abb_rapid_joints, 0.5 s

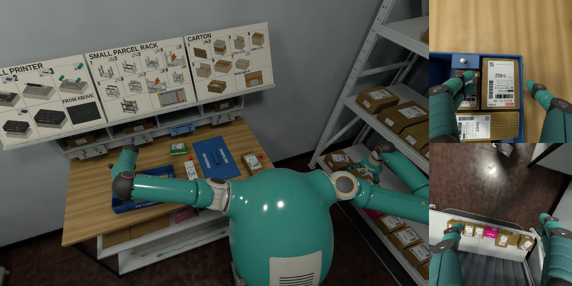R joints -42 64 66 130 -91 93 158, 199 -520 71, 0 0 -100, 87 50 0, 126, tips 0 -75 146, 12 74 147, -12 74 147. L joints 80 121 -83 99 -97 63 13, 351 700 81, 0 44 -90, 99 9 5, 88, tips 0 53 145, 12 -52 147, -12 -53 147. Torso joints 388. Base. Camera -365 265 1084, 67 -5 -74, -11 -99 -3
T_ROB_R: MoveAbsJ [-42.1,63.9,65.9,129.9,-90.9,92.9,157.7], vmax, fine, tool0;
T_ROB_R: g_MoveTo 126.1;
T_ROB_R: Set_thumb [0.0,-74.9,145.6];
T_ROB_R: Set_index [11.5,73.7,146.7];
T_ROB_R: Set_middle [-11.5,73.7,146.7];
T_ROB_L: MoveAbsJ [80.4,121.3,-82.9,98.8,-97.3,63.2,12.9], vmax, fine, tool0;
T_ROB_L: g_MoveTo 87.9;
T_ROB_L: Set_thumb [0.0,52.7,145.4];
T_ROB_L: Set_index [11.5,-51.7,146.9];
T_ROB_L: Set_middle [-11.5,-53.0,146.7];
Set_torso [387.5];
Set_base [0.0,0.0,0.0];

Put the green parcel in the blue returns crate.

T_ROB_R: MoveAbsJ [-42.1,63.8,66.2,129.9,-90.8,93.0,157.7], vmax, fine, tool0;
T_ROB_R: Set_index [11.5,73.6,146.8];
T_ROB_R: Set_middle [-11.5,73.6,146.8];
T_ROB_L: MoveAbsJ [83.9,122.9,-82.4,99.8,-96.8,67.0,11.6], vmax, fine, tool0;
T_ROB_L: g_MoveTo 88.0;
T_ROB_L: Set_thumb [0.0,53.8,145.3];
T_ROB_L: Set_index [11.5,-52.1,146.9];
T_ROB_L: Set_middle [-11.5,-51.7,147.0];
Set_torso [386.7];
